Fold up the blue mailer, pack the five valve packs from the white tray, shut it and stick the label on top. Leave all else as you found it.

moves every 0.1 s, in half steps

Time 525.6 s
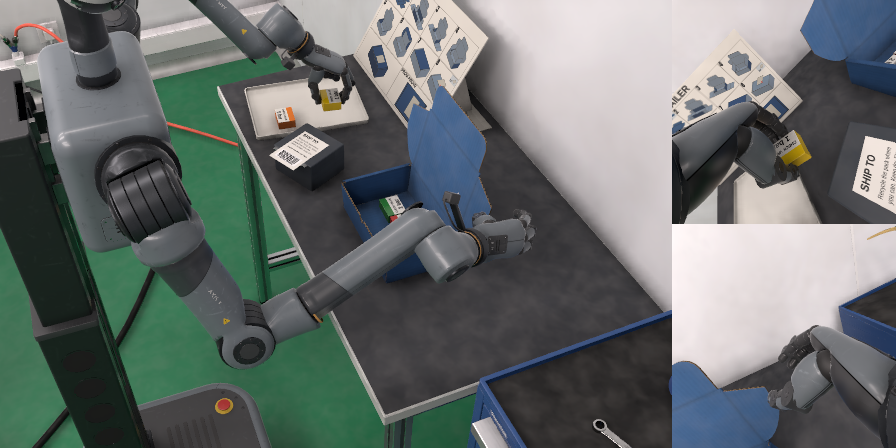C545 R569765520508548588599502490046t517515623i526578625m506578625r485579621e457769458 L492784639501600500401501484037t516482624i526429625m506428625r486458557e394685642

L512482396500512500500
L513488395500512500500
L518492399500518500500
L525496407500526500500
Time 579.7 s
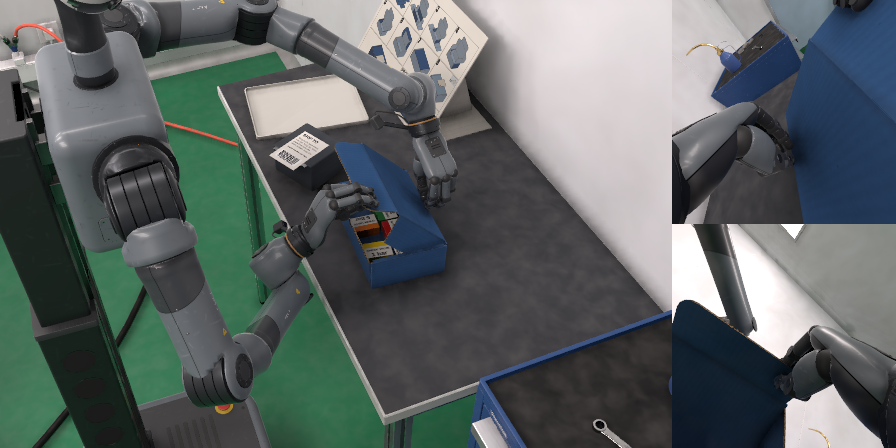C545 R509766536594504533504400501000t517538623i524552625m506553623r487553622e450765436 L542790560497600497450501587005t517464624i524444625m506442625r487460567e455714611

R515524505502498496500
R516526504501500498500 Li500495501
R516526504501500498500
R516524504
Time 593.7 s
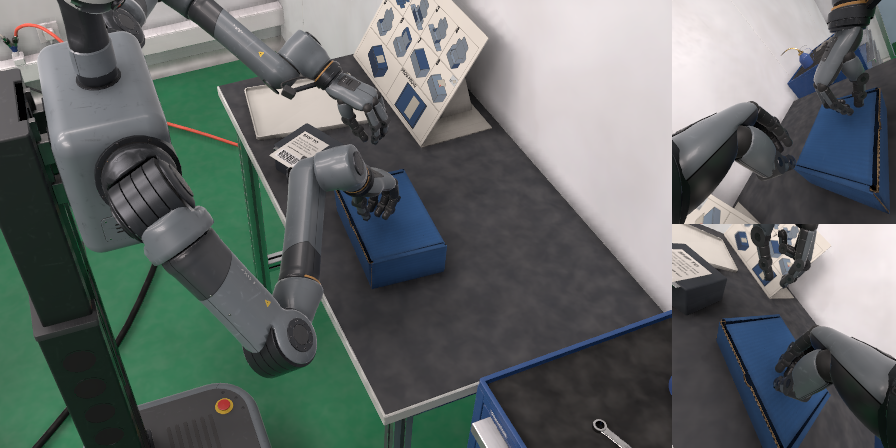C545 R512787548500600500566500575006t517536623i525558624m506558625r486558621e474756443 L511771589533593485418537544013t517468623i525439625m506438625r487460567e400708643

R514496503500490500500 L458496512495476484500t500502500i500498500m500498500e411574490
R520494505500484500500 L455498513496474482500e405580479
R525494508500478500500 L451498513497472480500t500503500i500497500m500498500
R529492508500476500500 L448498514497470480500i500498500
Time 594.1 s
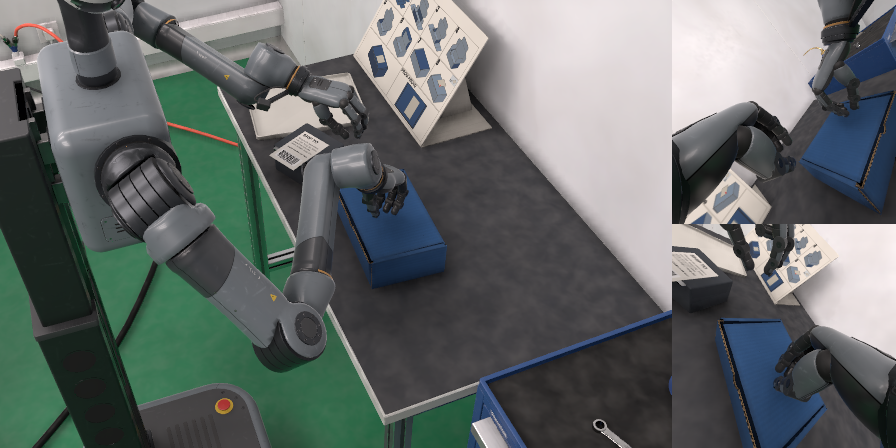C545 R516786550500600500555500584006t517536623i525558624m506558625r486558621e477752443 L501769591548587489417549527018t516470623i525436625m506436625r487460567e380723639

R528490507500476500500 L448500514497470480500t500502500i500498500m500498500
R529490508500476500500 L446500513497468479500m500498500
R529492508500476500500 L444502512497468479500t500502500i500498500m500497500
R527492509500476500500 L448502510497468480500i500498500
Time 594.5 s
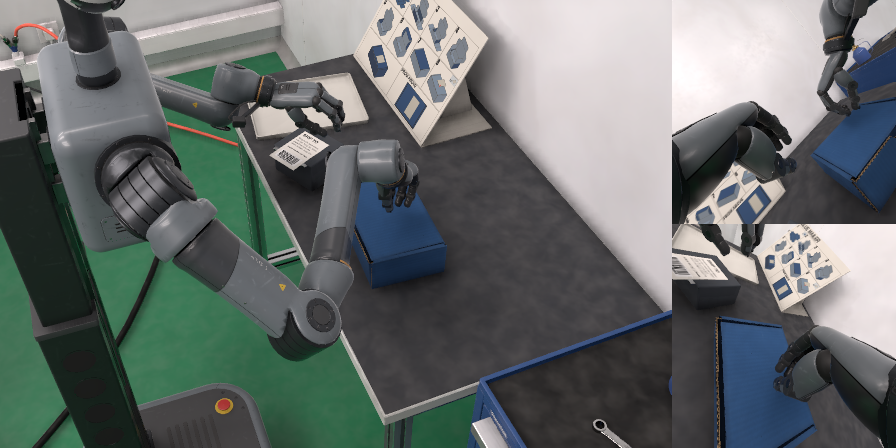C545 R522784552500600500539500592006t517536623i525558624m506558625r486558621e483747445 L490768593562578498422562508022t516472623i525434625m506434625r487460567e357743621

R527492509500474500500 L452504507497468480500t500503500i500497500m500498500
R529492510501474498500 L453504505497468480500
R528494507501476498500 L453506503498468481500t500503500i500498500m500498500
R525494508500480500500 L455510500502472483500
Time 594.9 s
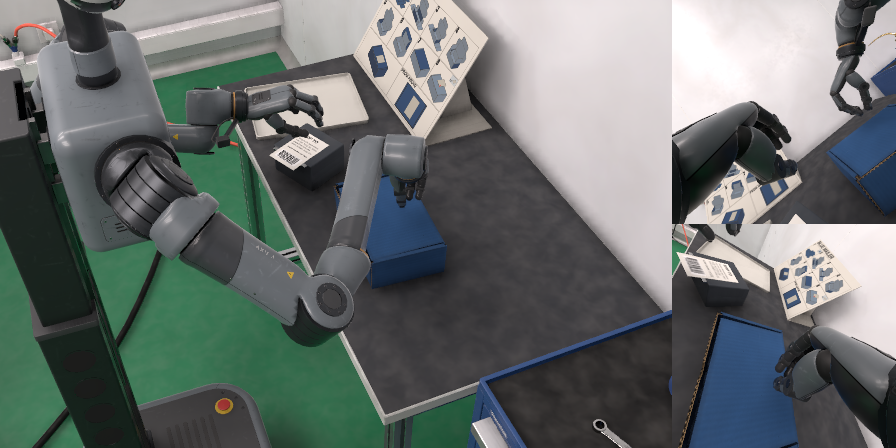C545 R528782554501600499521500598006t517536623i525558624m506558625r486558621e488743448 L480767593572568511432573490027t516475623i525432625m506432625r487460567e342756583

R523494507502482501500 L457514496505476487500
R515496505502486501500 L469512500505482491500
R505498503500494500500
hold
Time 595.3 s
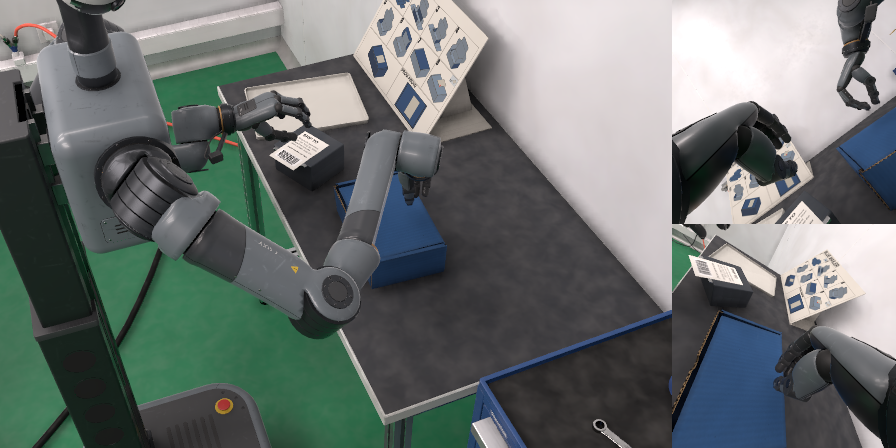C545 R531782555500600500513500599006t517536623i525558624m506558625r486558621e491740451 L475769593574564521438577486028t516476623i526431625m506431625r487460567e342755550

hold
hold
hold
hold
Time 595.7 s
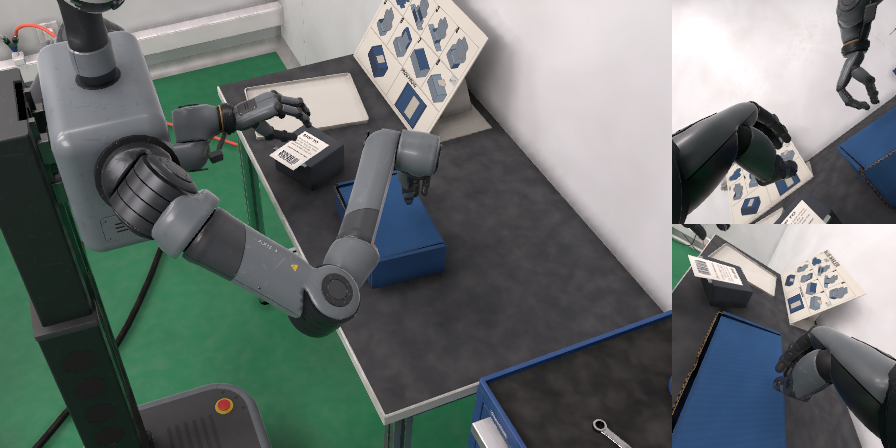C545 R531781555500600500513500599006t517536623i525558624m506558625r486558621e491740451 L475769593574564520438577486028t516476623i526431625m506431625r487460567e342755551

Le501494480
Le502494474
Le506492467
Le499498497
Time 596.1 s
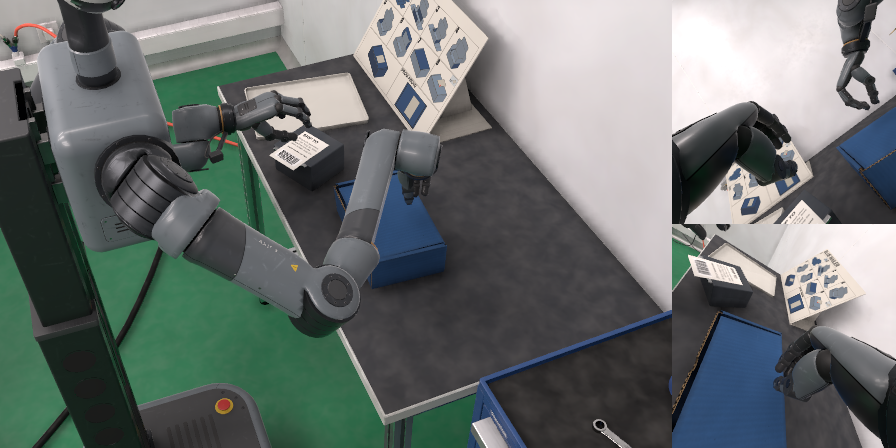C545 R531782555500600500513500599006t517536623i525558624m506558625r486558621e491740451 L475769593574564520438577486028t516476623i526431625m506431625r487460567e342755551

L498502499501498498500t500501500i500499500m500499500e501496489
R506500501500496500500 L483510494504490493500e502470425
R512498504500490500500 L463518488506478488500t500502500i500498500m500498500e491448408
R510496503500492500500 L453524487509472482500e478444433
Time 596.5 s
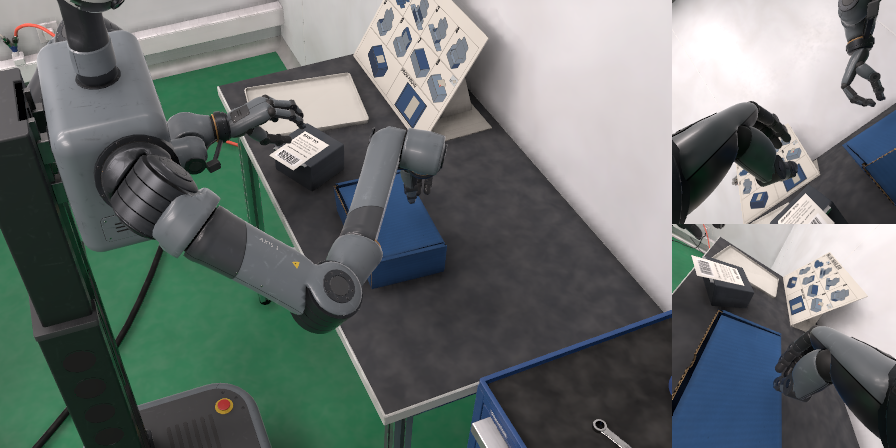C545 R532781555500600500509500600006t517536623i525558624m506558625r486558621e491739452 L470771593576558528444581483031t516477623i526430625m506430625r487460567e342751541

L446534479511468479500i500498500m500498500e470446458
L446542486510464480500t501502500e480462477
L457546492509470482500i500498500m500498500e495492497
L473548495509472482500t500502500e508514506
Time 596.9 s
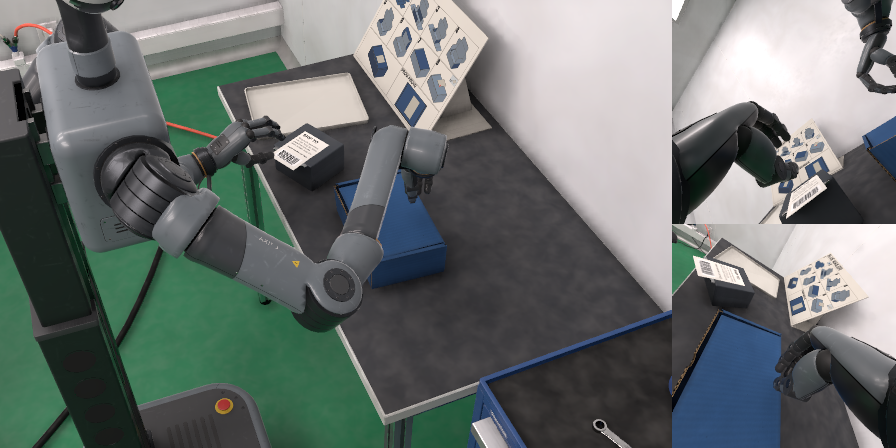C545 R532781556500600500509500600006t517536623i525558624m506558625r486558621e492739452 L460779591575544550463590478035t517479623i526428625m506428625r487460567e338743536

L485550499509472482500e520530514
L494556504512474481500e528548530
L496566507514476482500e537562546
L500564509514478487500e539560551
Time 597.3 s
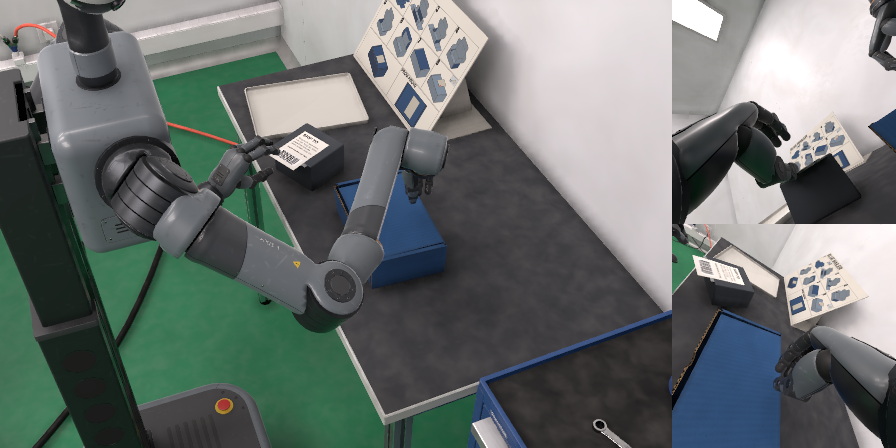C545 R533781556500600500509500600006t517536623i525558624m506558625r486558621e492739452 L458792592569528567480596480036t517479623i526427625m506427625r487460567e343753542

L504552511512484490500e537548546
L504530506505492494500e524528528
L501512503
hold
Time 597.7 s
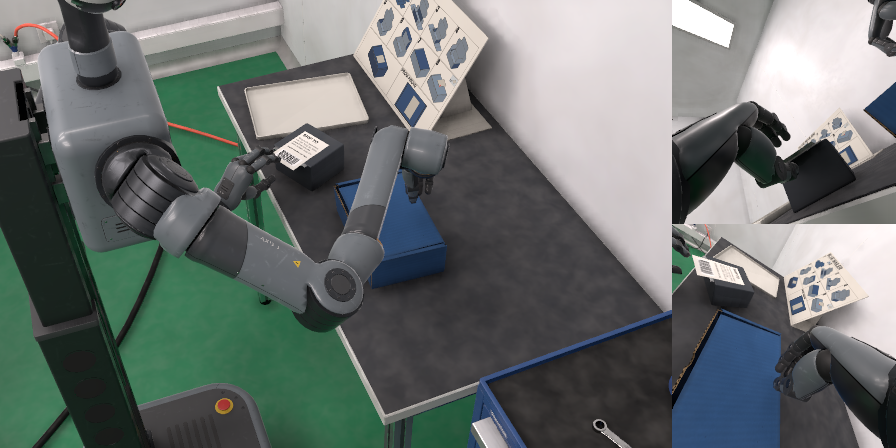C545 R533781556500600500509500600006t517536623i525558624m506558625r486558621e492739452 L458797593566523572484597483036t517480623i526427625m506427625r487460567e349760549

hold
hold
R500500500
hold
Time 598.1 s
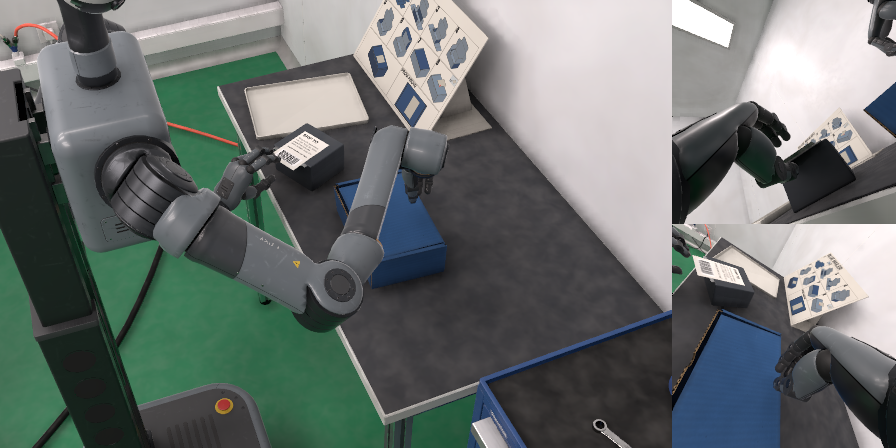C545 R533781556500600500509500600006t517536623i525558624m506558625r486558621e492739452 L458797593566523571484597483036t517480623i526427625m506427625r487460567e349759548

R498498499 L503500499
hold
hold
hold
L505500507503498499500t500499500i500501500m500501500e505506512
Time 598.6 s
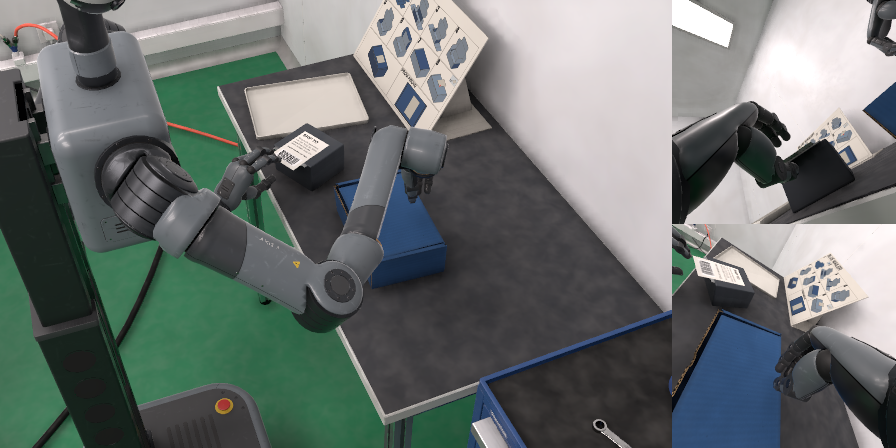C545 R532781556500600500509500600006t517536623i525558624m506558625r486558621e492739452 L458797593566523571484597483036t517480623i526427625m506427625r487460567e349760548

L512502515t501495500i500503500m500503499r500500499e509512522
L521502524501500498500t500499500i500501500m500501500r500500501e513518536
L526502529502500496500t500495499i500502499m500503499r500500499e516522544
L522502527504500497500t500499500i500502500m500502500r500500501e516518539
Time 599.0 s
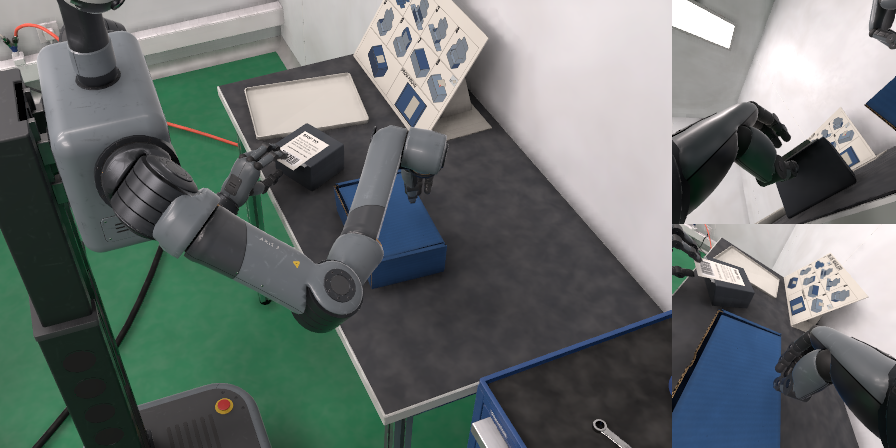C545 R532781555500600500509500600006t517536623i525558624m506558625r486558621e492739452 L462797598566521572486598484031t517477623i526429624m506429624r487460567e352763556

L515502519t500498500m500501500r500500499e510512530
L509500509t501492499i500504500m500503499r500500498
Lt500500501i500501500m500501500r500500501
R501498498 Lt500498500i500502500m500502500r500500501
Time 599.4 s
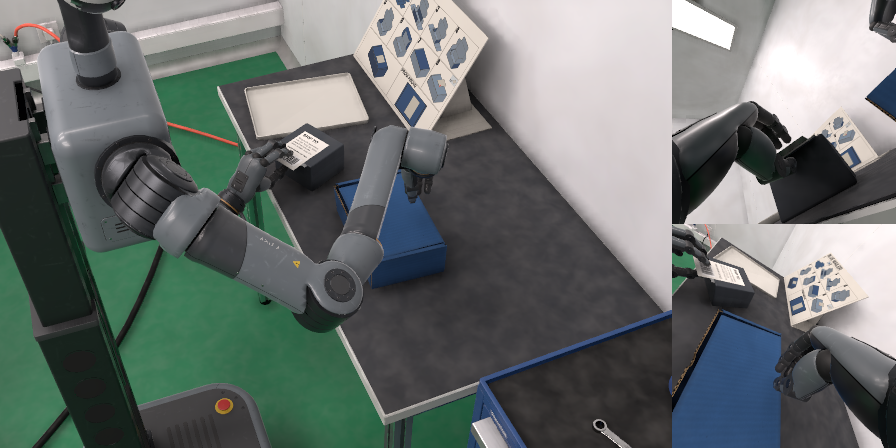C545 R532781556500600500509500600006t517536623i525558624m506558625r486558621e492739452 L465797601566520573487598486023t517471623i525432624m506432624r487460565e353765559

L498500499t500494499i500504499m500504499r500500498
Lt500497500i500504500m500503500r500500501
Lt500498501m500503501r500500501
Lt499500501i500502501m500503501
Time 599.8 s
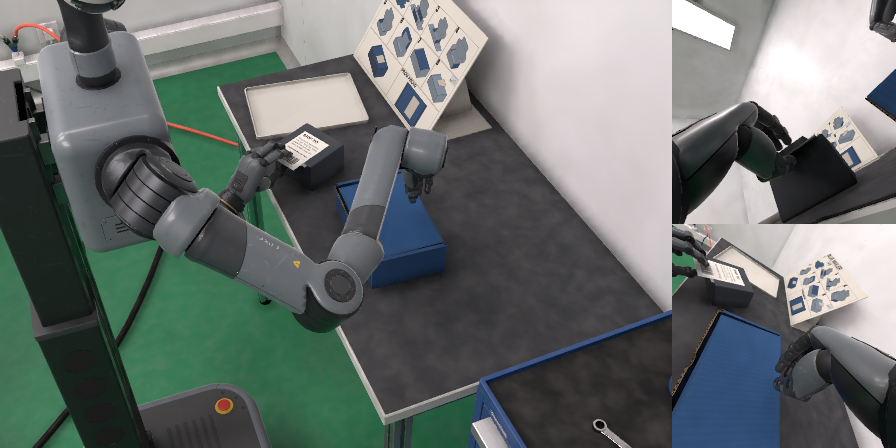C545 R533781555500600500509500600006t517536623i525558624m506558625r486558621e492739452 L464797601566520573486598485018t517469623i525436624m506435624r487460567e353765559

Lt500498500i500504500m500504500
Lt500496500i500504500m500505500
Lt500496500i500505500m500505500
Lt500496500i500504500m500504500
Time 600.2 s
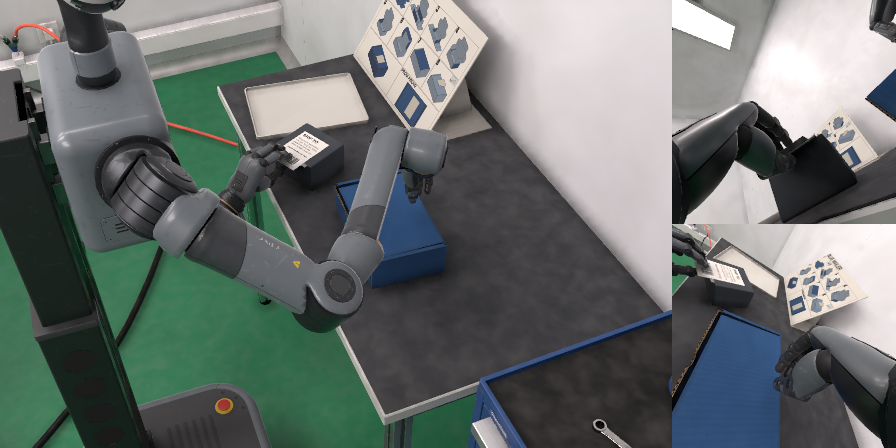C545 R533781555500600500509500600006t517536623i525558624m506558625r486558621e492739452 L464797600566520573486598485010t517466623i525440625m506440625r487460567e353765559

Lt500496500i500505500m500505500
Lt500496500i500505500m500505500
Lt500496500i500505500m500505500
Lt500496500i500501500m500499500
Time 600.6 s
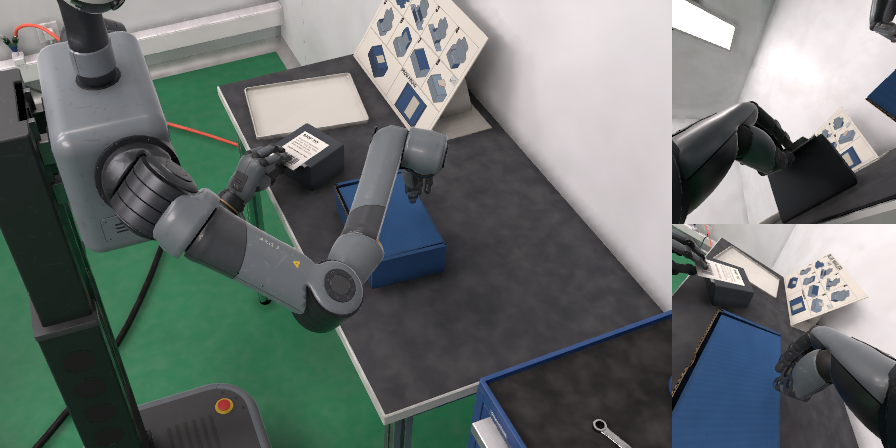C545 R532781555500600500509500600006t517536623i525558624m506558625r486558621e492739452 L464797600566520573487598486000t517462624i524445625m506445625r487460567e353765559

Li500501499m500501499
Lt501494498i500505498m500504498r500500499
Lt501488495i499509497m500509496r500500497
Lt502484493i499511496m500510495
Lt502485494m500509496r500500497
Lt502485494i499510496r500500497
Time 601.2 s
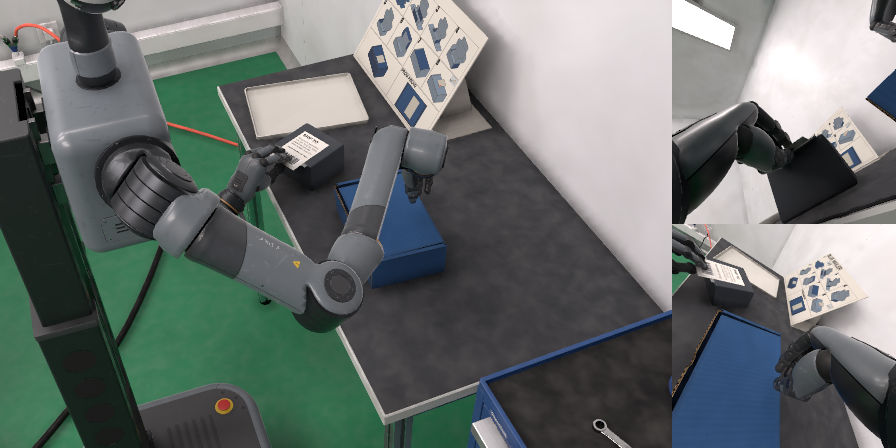C545 R532781555500600500509500600006t517536623i525558624m506558625r486558621e492739452 L465797601566520573487598486000t517459623i524446625m506446624r487460563e353765559

L496498498r500500497
L496494495r500500497e494498508
L494492495r500500497e492496512
L493490492e489496508
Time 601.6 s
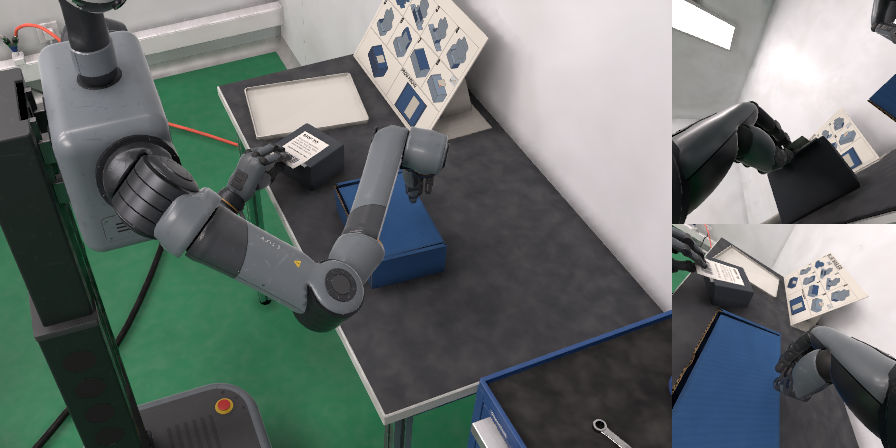C545 R533781556500600500509500600006t517536623i525558624m506558625r486558621e492739452 L464796600566520573486598485000t517459623i524446624m506447624r487460560e352765561

L491488491r500499497e489494504
L492488494e491494504
L495488497e493496505
L496490498r500499499e492498507
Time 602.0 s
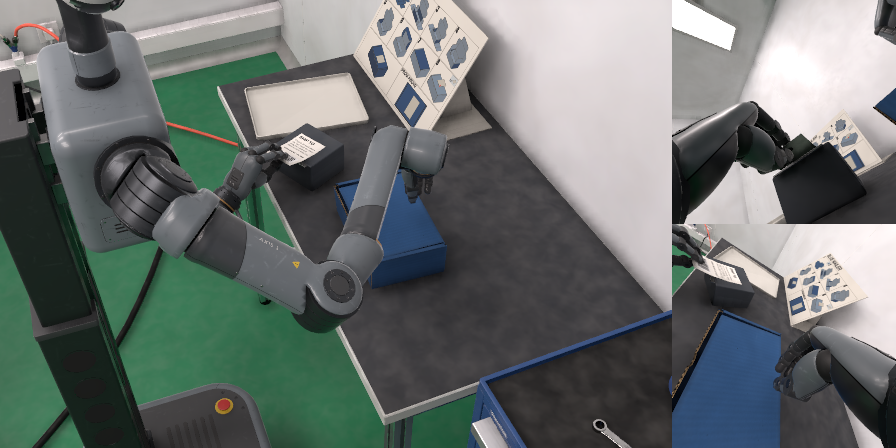C545 R532781555500600500509500600006t517536623i525558624m506558625r486558621e492739452 L463794599566520573486598485000t517458623i524446625m506447624r487459557e350763562

L498490499e494498508
L499490497e495496509
L497488496e495496506
L497488496
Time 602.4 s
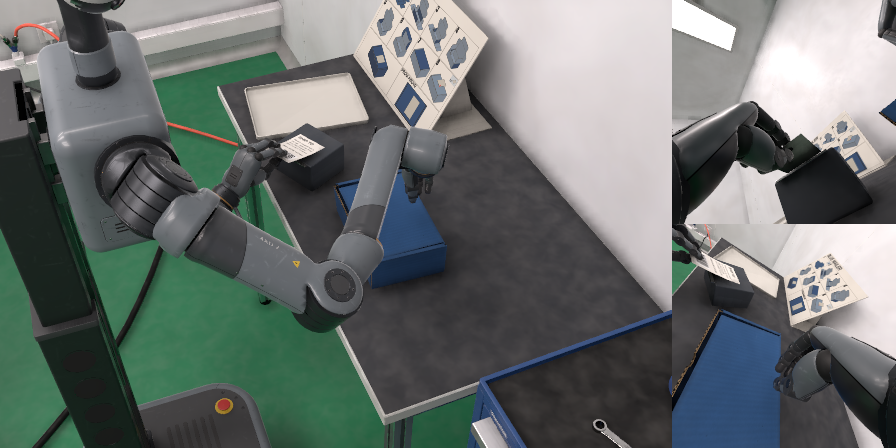C545 R532781555500600500509500600006t517536623i525558624m506558625r486558621e492739452 L462791598566520573486598485000t517458623i524446624m506447624r487458557e349763563

L497490496
L499490497
hold
L500498500
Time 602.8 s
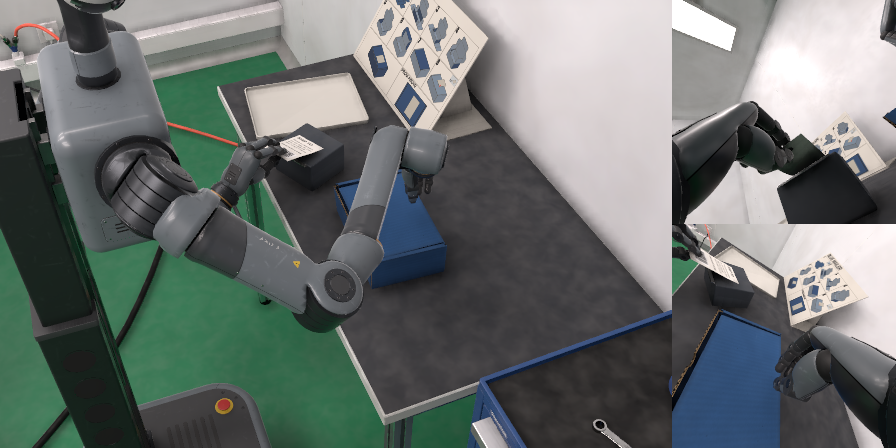C545 R532781555500600500509500600006t517536623i525558624m506558625r486558621e492739452 L462790598566520573486598485000t517458623i524446624m506447624r487458557e348762563

hold
hold
L500478496500504500500
L502458487500506500500
L510448467500512500500
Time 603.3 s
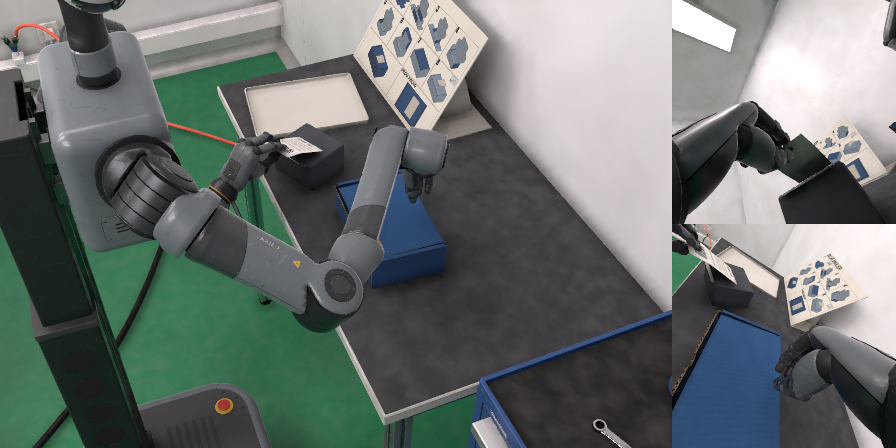C545 R533781556500600500509500600006t517536623i525558624m506558625r486558621e492739452 L462785597568520571486598486000t517458623i524446624m506447624r487458557e345760562

L518448446500520500500
R500500500 L534460434500522500500
L548474428500520500500e514512503
L555484427500518500500e528520498
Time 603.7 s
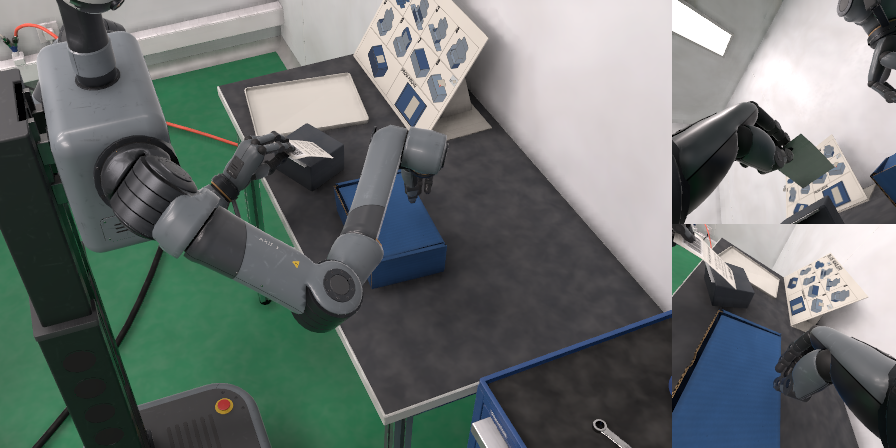C545 R532781555500600500509500600006t517536623i525558624m506558625r486558621e492739452 L470777583577521561484598488000t517458623i524446624m506447624r487458557e345760562

L556492425499518502500e533522501
L556496425499520502500e539526520
L554498424499522502500e543528522
L557502428500522500500e548528524
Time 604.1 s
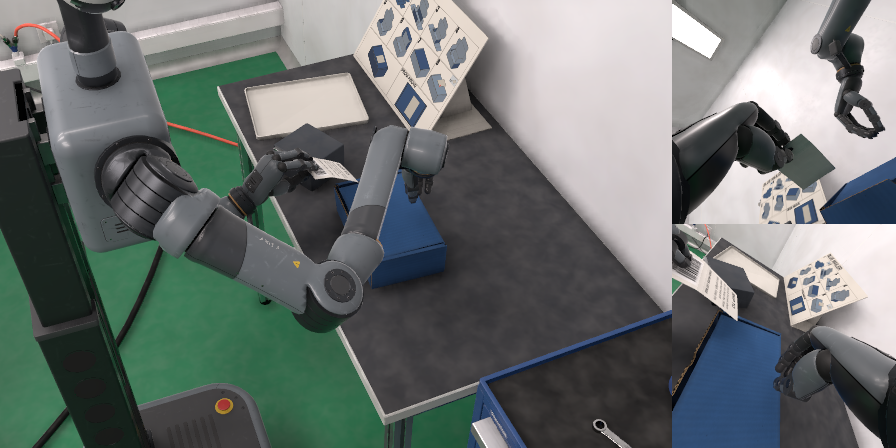C545 R532781555500600500509500600006t517536623i525558624m506558625r486558621e492739452 L482775566584522549481598490000t517458623i524446624m506447624r487458557e353765564

L561506432499522502500e558530527
L563510438499522502500e562528533
L559514440499522502500e564524533
L550514451499520502500e554518518
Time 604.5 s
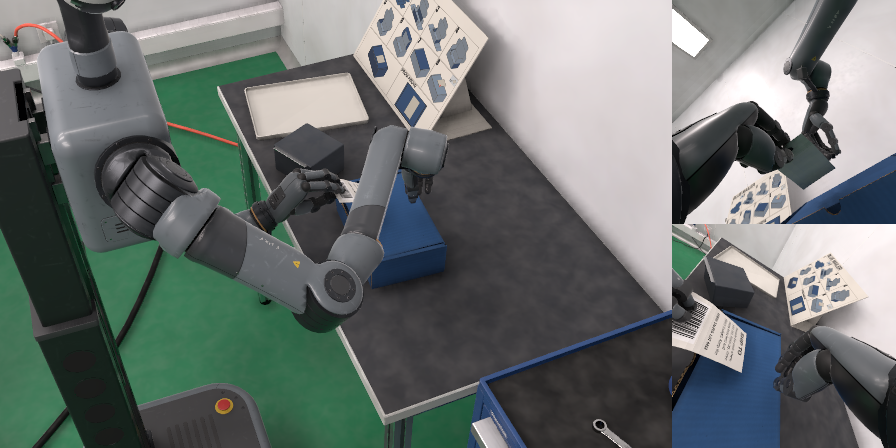C545 R533781555500600500509500600006t517536623i525558624m506558625r486558621e492739452 L496778551591522535479597492000t517458623i524446624m506447624r487458557e367771570

L536510464499514502500e537512503
L520506479
hold
L500500500500502500500
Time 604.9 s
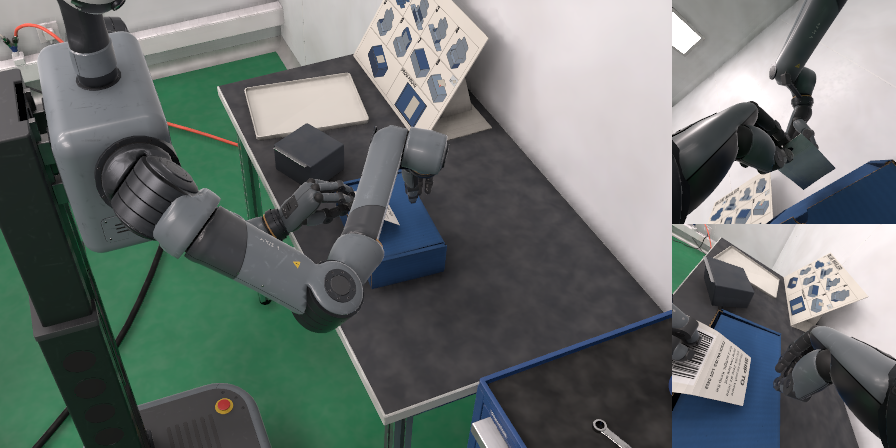C545 R533781555500600500509500600006t517536623i525558624m506558625r486558621e492739452 L501779546593523530478597493000t517458623i524446624m506447624r487458557e372773570

hold
hold
L510500503e511502505
L520500505e523504512
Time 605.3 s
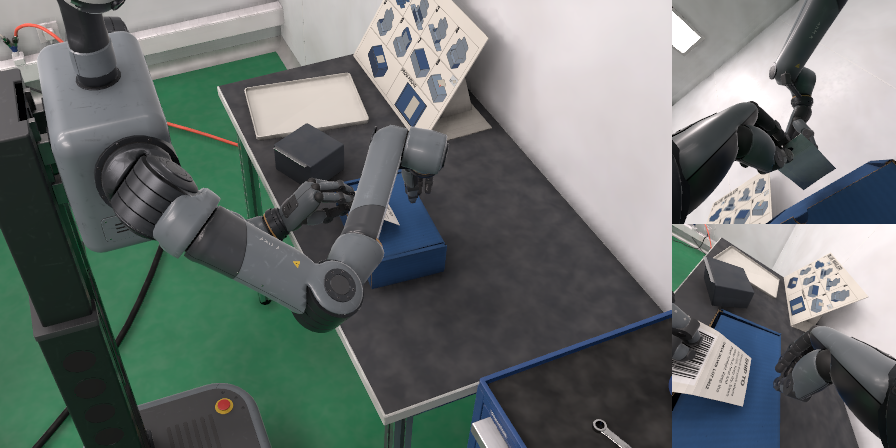C545 R532781555500600500509500600006t517536623i525558624m506558625r486558621e492739452 L502779547593523529478597494000t517458623i524446624m506447624r487458557e373773571

L530504511e535506520
L539508515e539506515
L543510517e539506507
L538512513
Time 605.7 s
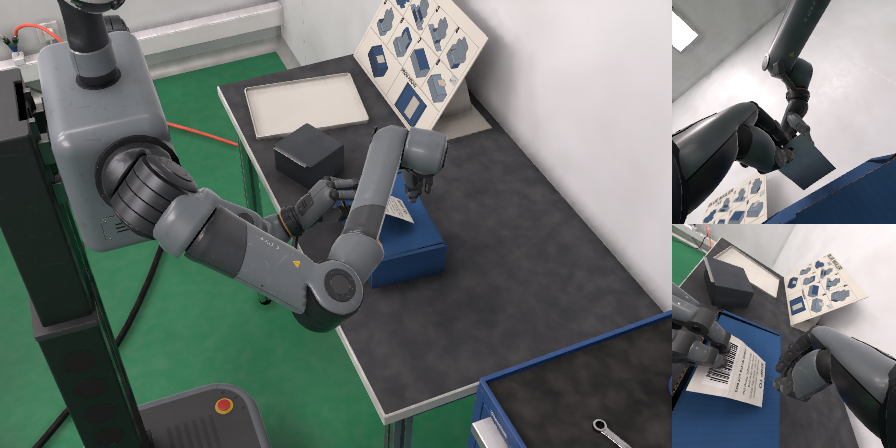C545 R533781556500600500509500600006t517536623i525558624m506558625r486558621e492739452 L510781550593523529478597494000t517458623i524446624m506447624r487458557e381775574

L528516507
L518516505499500502500
L505510503497500505500e505500503
L496508500497500510500e495500506
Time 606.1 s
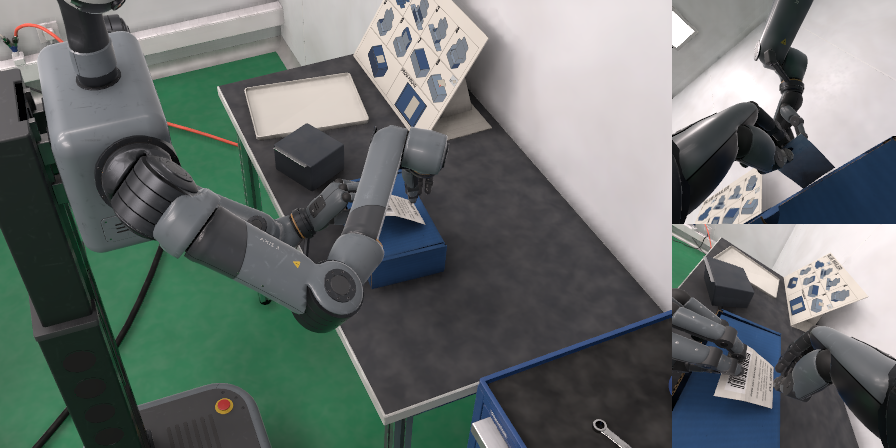C545 R533781555500600500509500600006t517536623i525558624m506558625r486558621e492739452 L514784551593525529477597493000t517458623i524446624m506447624r487458557e385775575

L492508498496500512500e488498505
L493510496496500512500e489498504
L496508498496500512500e491498504
L498504499496500512500e493500505
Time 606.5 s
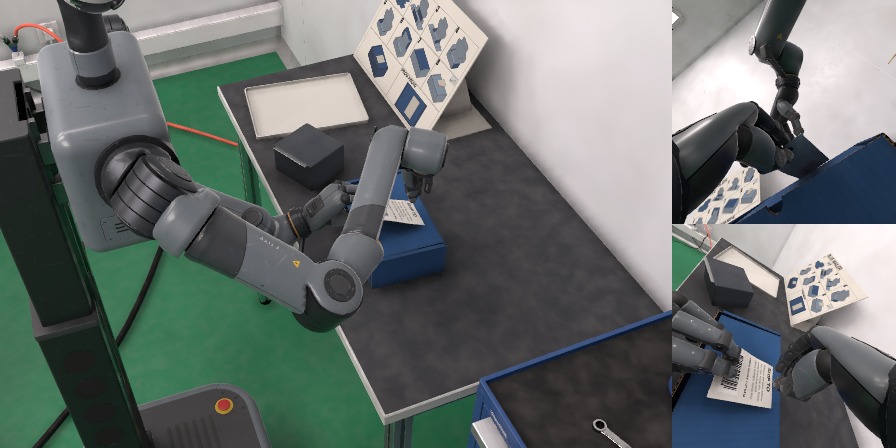C545 R532781555500600500509500600006t517536623i525558624m506558625r486558621e492739452 L513786550590533528468594490000t517458623i524446624m506447624r487458557e383775576

hold
hold
hold
R502508501502494501500t500497500i500502500m500503500r500503500
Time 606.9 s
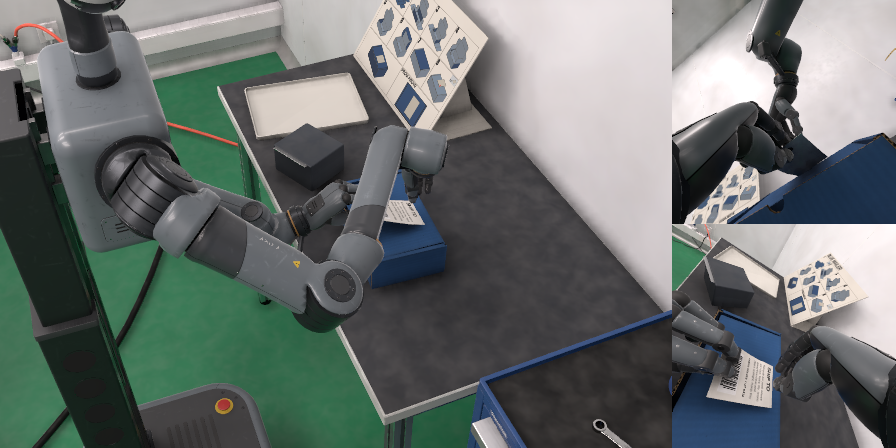C545 R532781556500600500509500600006t517536623i525558624m506558625r486558621e492739452 L513786550589536528466593489000t517458623i524446624m506447624r487458557e382775576

R504520500503486504500i500503500r500504500
R505532503502480505500t500492500i501508500m500508500r499508500 L500502500
R506538505502476505500t500497500i500503500m500502500r500503500
R505534503502480505500t500493500i501507500m500506500r499506500 L500500500
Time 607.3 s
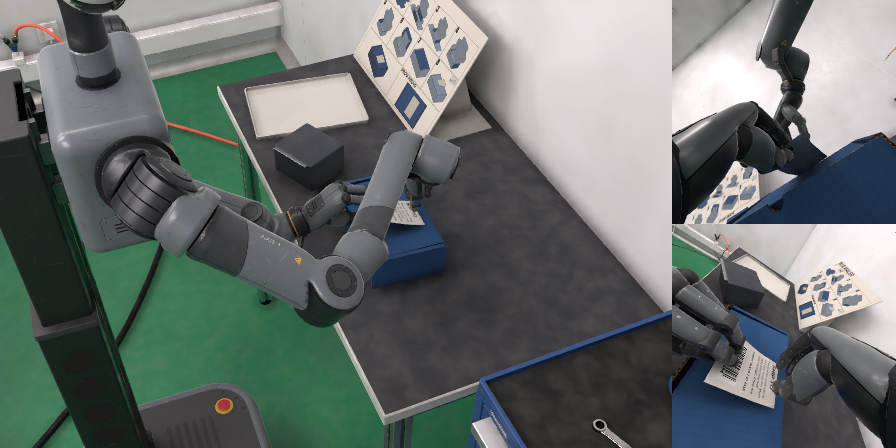C545 R533787556497600501495499600017t517530623i525564624m506564625r486564621e492739456 L513786550589536528466593489000t517458623i524446624m506447624r487458557e382775576

R504524500502486505500t500494500i501506500m500506500r500506500
R502512501501492503500
Rm500503500
R500500500
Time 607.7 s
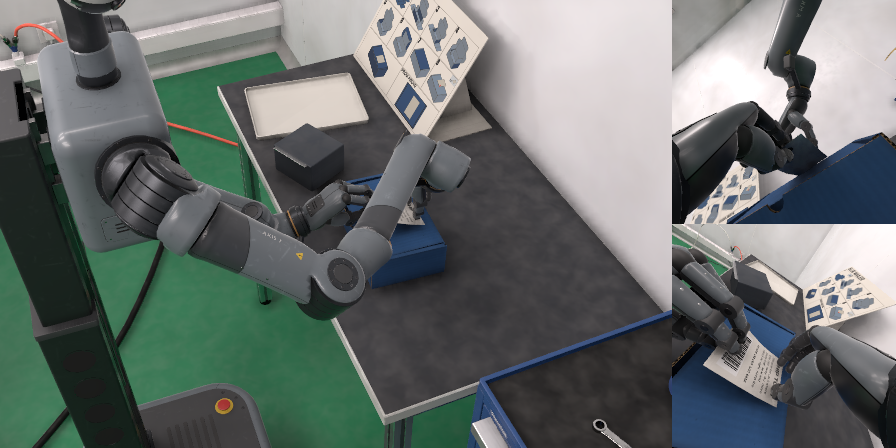C545 R534791556495600501488498599029t517524623i526570624m506570625r485570621e493740459 L513786550589536528466593489000t517458623i524446624m506447624r487458557e382775576

hold
hold
R500504500
R500508500
R500512500
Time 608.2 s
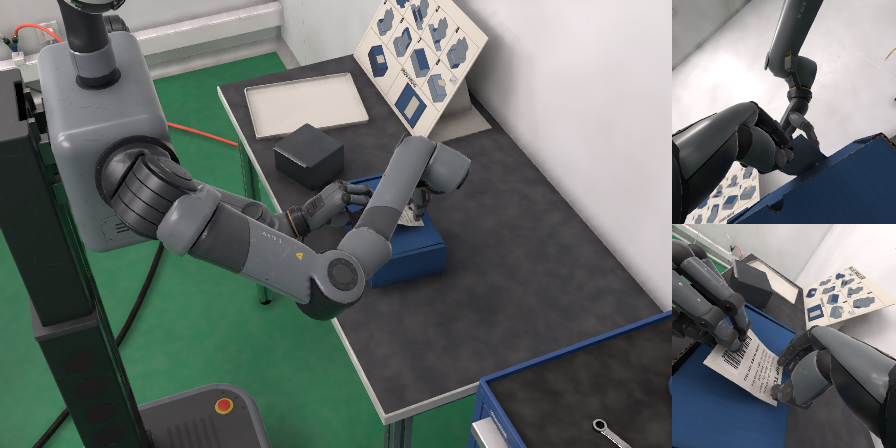C545 R534792556495600501488498599029t517524623i526570624m506570625r485570621e493740459 L513786550589536528466593489000t517458623i524446624m506447624r487458557e382775576

R499512502
R497510501
R498510499
R498512499
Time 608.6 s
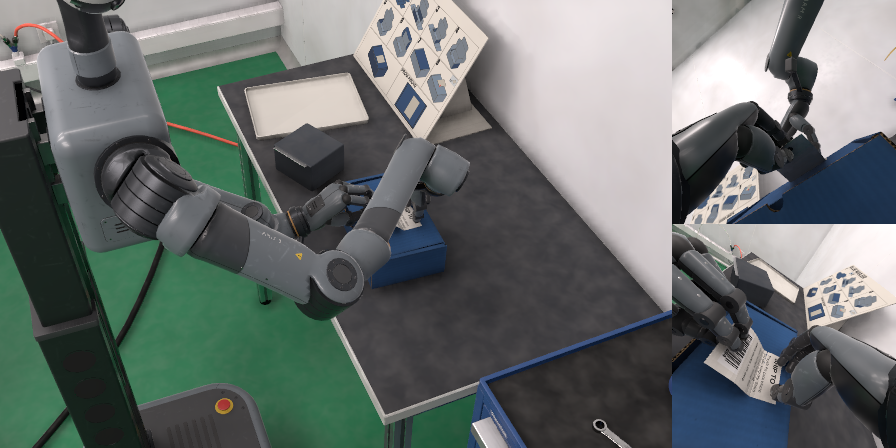C545 R534793556495600502488498599029t517524623i526570624m506570624r485570621e492740459 L513787550589536528465593489000t517459623i524447624m506447624r487458557e382775576

R500500500 L500500500
hold
hold
hold
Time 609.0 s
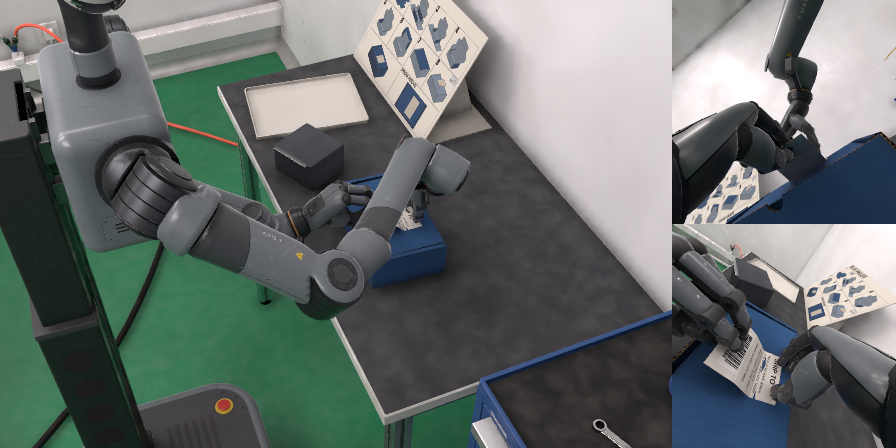C545 R534793557495600501488498599029t517524623i526570624m506570624r485570621e492740459 L513787550589536528466593489000t517458623i524447624m506447624r487458557e382775576

hold
hold
R500496500t500500501 L502500501
R500492500 L505502503e511500514
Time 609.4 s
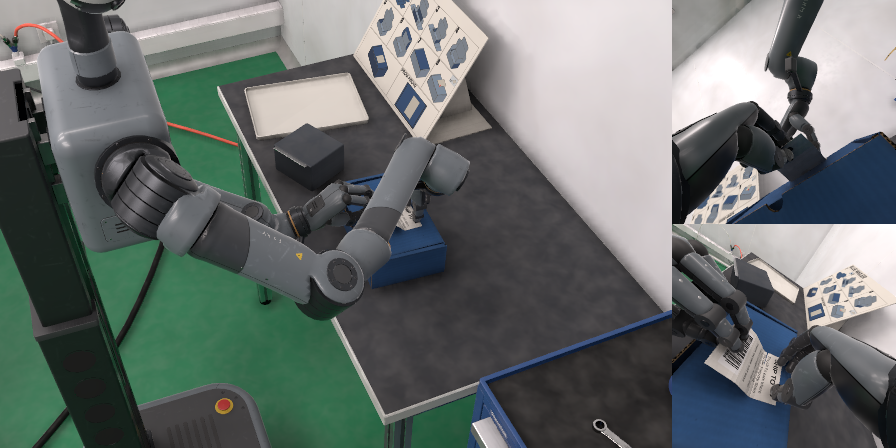C545 R534792556495600501488498599029t517524624i526570624m506570624r485570621e492740459 L513787550589536528466593489000t517458623i524447624m506447624r487458557e382775576

L508504502e519500521
R500498500 L510504503e518500518
Rt500500499 Le511500510
L502502501
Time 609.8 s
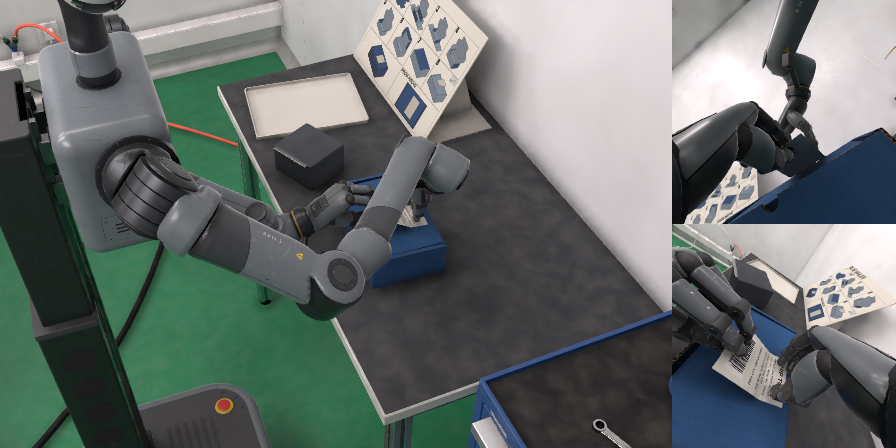C545 R534792556495600501488498599029t517524624i526570624m506570624r485570621e492740459 L515787551589536528466593489000t517458623i524447624m506447624r487458557e386775579

hold
hold
hold
hold
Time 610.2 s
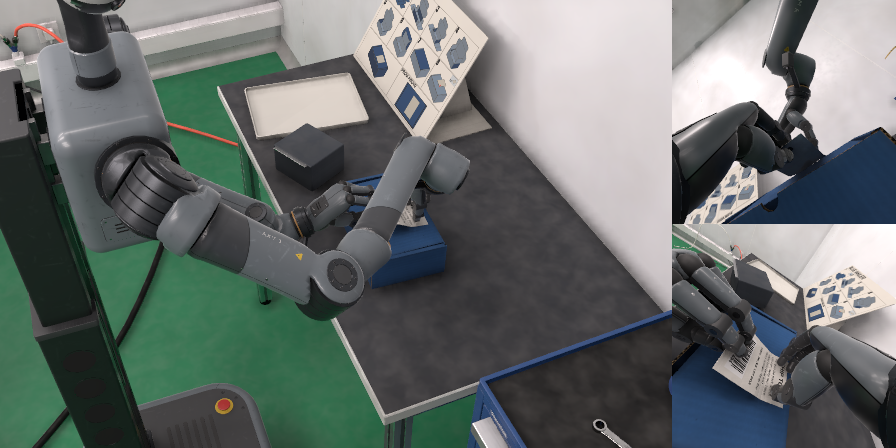C545 R534792556495600501488498599029t517524623i526570624m506570624r485570621e492740459 L515787551589536528466593489000t517458623i524447624m506447624r487458557e386775580

L496500498
R500502500 L496498495
R498506499
R496508498
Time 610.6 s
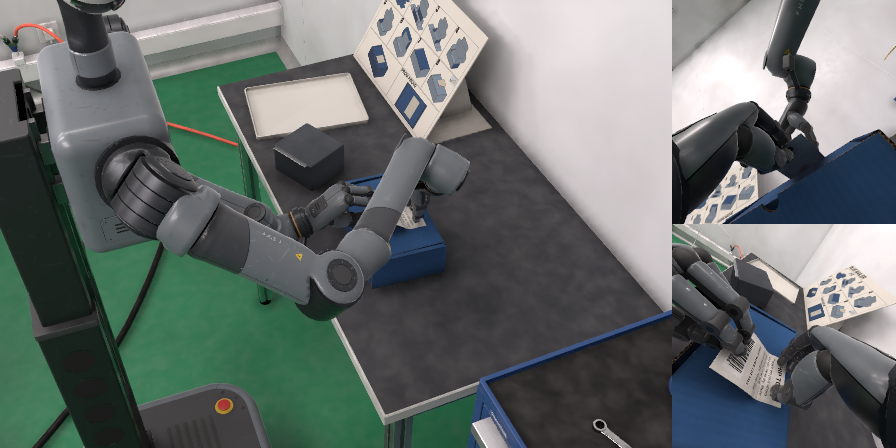C545 R534793556495600501488498599029t517524623i526570624m506570624r485570621e492740459 L514787550589536528466593489000t517458623i524447624m506447624r487458557e386775579

hold
hold
hold
R500504500
R500506500t500500501
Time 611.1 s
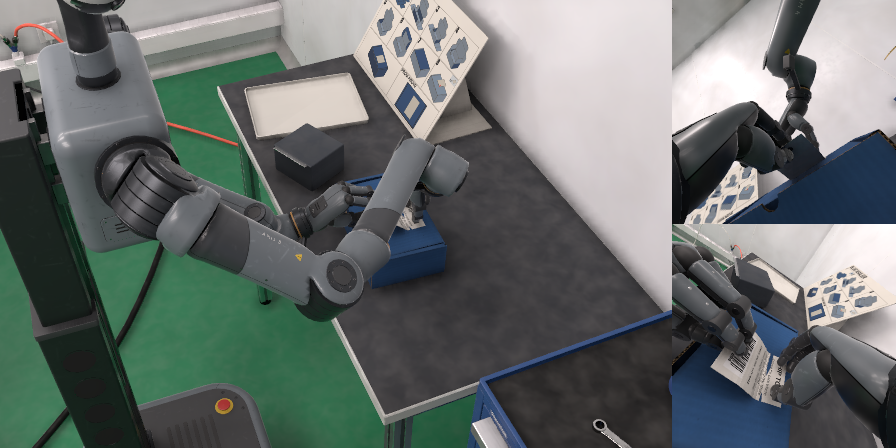C545 R534793556495600501488498599029t517524623i526570624m506570624r485570621e492741459 L514787550589536528466593489000t517458623i524447624m506447624r487458557e386775579

R500510500
hold
R498512499
R498514499502500501500
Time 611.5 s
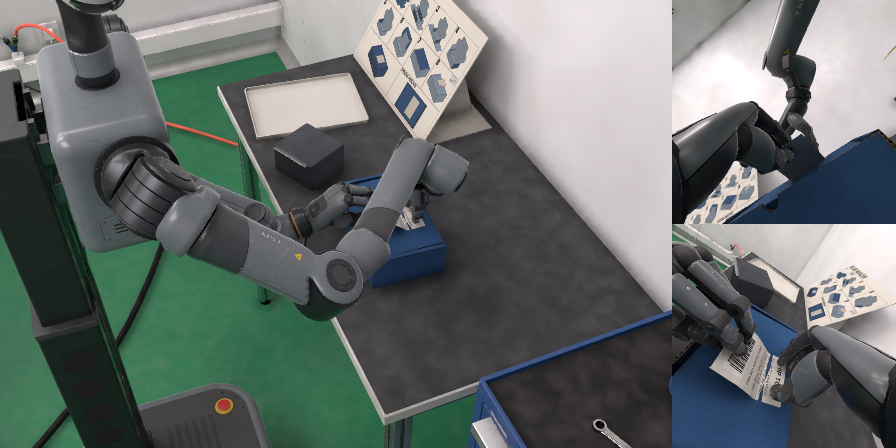C545 R534793556495600501488498599029t517524624i526570624m506570624r485570621e492741459 L514787550589536528466593489000t517458623i524447624m506447624r487458557e386775579

Rt500499500
hold
R500512500
hold
hold
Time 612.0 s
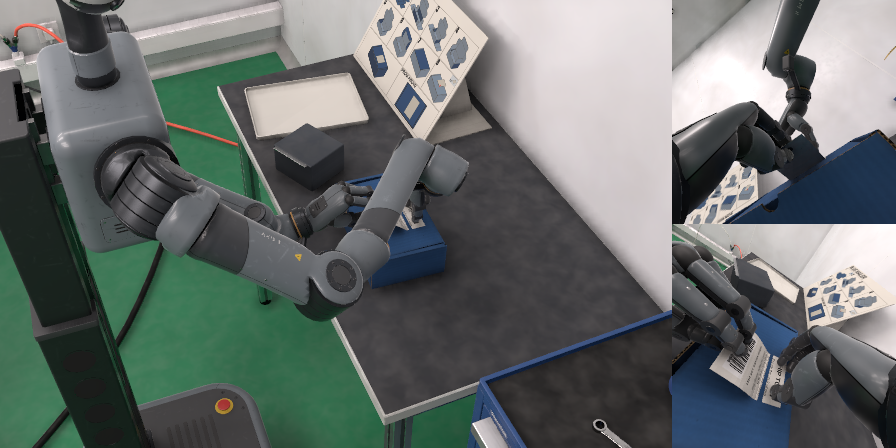C545 R534793556495600502488498599029t517524624i526570624m506570624r485570621e492741459 L514787550589536528466593489000t517458623i524447624m506447624r487458557e386775579

L499498502t503489496i499508497m500506497r500499500
L496494500t501496499i500503499m500502499r500499500
L480490495t500501500i500499500m500499500r500501500
Rt499500500 L459486488499500502500t500499500r500501500
